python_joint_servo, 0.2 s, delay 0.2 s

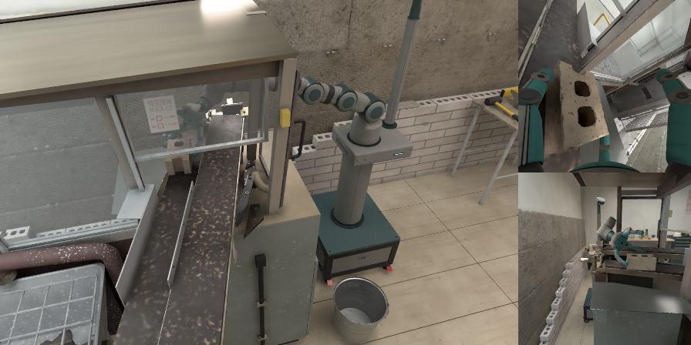R joints 85 63 -6 25 54 45 14, 224 -953 1193, 64 -71 -30, -64 -71 30, 181, tips 0 -105 179, 91 53 178, -77 45 179. Camera 1451 -902 1965, -76 18 -62, 24 97 -2
arm.servo_j([1.486, 1.100, -0.110, 0.432, 0.951, 0.788, 0.242])
arm.gripper.move(0.181)
arm.move_thumb(0.000, -0.105, 0.179)
arm.move_index(0.091, 0.053, 0.178)
arm.move_middle(-0.077, 0.045, 0.179)

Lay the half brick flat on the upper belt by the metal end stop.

arm.servo_j([1.480, 1.156, -0.126, 0.374, 0.943, 0.791, 0.269])
arm.gripper.move(0.180)
arm.move_thumb(0.000, -0.106, 0.179)
